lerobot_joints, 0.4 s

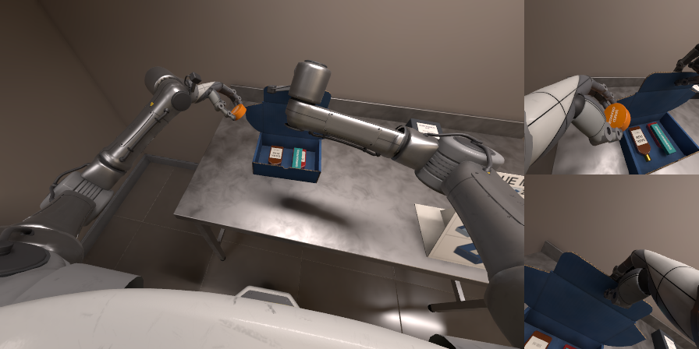R joints 64 28 -64 101 11 -84 80, 741 -4 279, 37 0 -93, 93 0 37, 0, tips 18 45 133, 26 57 135, 7 57 135, -11 44 67. L joints 30 43 -19 108 59 -62 54, 692 202 231, 0 -68 -73, -100 0 1, 49, tips 13 -19 134, 27 -85 135, 7 -84 135, -11 -47 60. Torso joints 788. Base. Camera 128 13 676, 57 10 -81, 17 -99 0
{"right_j1.pos": 63.6, "right_j2.pos": 28.5, "right_j3.pos": -64.2, "right_j4.pos": 100.7, "right_j5.pos": 11.5, "right_j6.pos": -84.2, "right_j7.pos": 79.5, "right_grip.pos": 0, "right_thumb_x.pos": 17.7, "right_thumb_y.pos": 44.8, "right_thumb_z.pos": 133.0, "right_index_x.pos": 26.0, "right_index_y.pos": 57.3, "right_index_z.pos": 135.3, "right_middle_x.pos": 7.1, "right_middle_y.pos": 57.3, "right_middle_z.pos": 134.9, "right_ring_x.pos": -10.8, "right_ring_y.pos": 43.7, "right_ring_z.pos": 67.5, "left_j1.pos": 30.2, "left_j2.pos": 42.7, "left_j3.pos": -18.9, "left_j4.pos": 107.9, "left_j5.pos": 58.7, "left_j6.pos": -61.7, "left_j7.pos": 53.6, "left_grip.pos": 47, "left_thumb_x.pos": 13.4, "left_thumb_y.pos": -19.3, "left_thumb_z.pos": 134.0, "left_index_x.pos": 27.1, "left_index_y.pos": -84.6, "left_index_z.pos": 135.2, "left_middle_x.pos": 7.3, "left_middle_y.pos": -84.0, "left_middle_z.pos": 135.1, "left_ring_x.pos": -10.8, "left_ring_y.pos": -46.6, "left_ring_z.pos": 60.1, "t1.pos": 788.2, "forward.pos": 0.0, "left.pos": 0.0, "turn_left.pos": 0.0}

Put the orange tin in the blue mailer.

{"right_j1.pos": 59.0, "right_j2.pos": 29.1, "right_j3.pos": -70.8, "right_j4.pos": 102.1, "right_j5.pos": -9.7, "right_j6.pos": -81.6, "right_j7.pos": 88.0, "right_grip.pos": 0, "right_thumb_x.pos": 21.8, "right_thumb_y.pos": 80.6, "right_thumb_z.pos": 112.8, "right_index_x.pos": 20.0, "right_index_y.pos": 36.1, "right_index_z.pos": 124.4, "right_middle_x.pos": 4.6, "right_middle_y.pos": 38.1, "right_middle_z.pos": 123.2, "right_ring_x.pos": -10.8, "right_ring_y.pos": 44.7, "right_ring_z.pos": 62.5, "left_j1.pos": 30.4, "left_j2.pos": 42.7, "left_j3.pos": -19.0, "left_j4.pos": 107.6, "left_j5.pos": 58.8, "left_j6.pos": -61.6, "left_j7.pos": 53.5, "left_grip.pos": 33, "left_thumb_x.pos": 15.4, "left_thumb_y.pos": -62.3, "left_thumb_z.pos": 119.0, "left_index_x.pos": 23.1, "left_index_y.pos": -60.9, "left_index_z.pos": 130.2, "left_middle_x.pos": 6.6, "left_middle_y.pos": -62.0, "left_middle_z.pos": 128.7, "left_ring_x.pos": -10.7, "left_ring_y.pos": -45.9, "left_ring_z.pos": 60.8, "t1.pos": 787.5, "forward.pos": 0.0, "left.pos": 0.0, "turn_left.pos": 0.0}
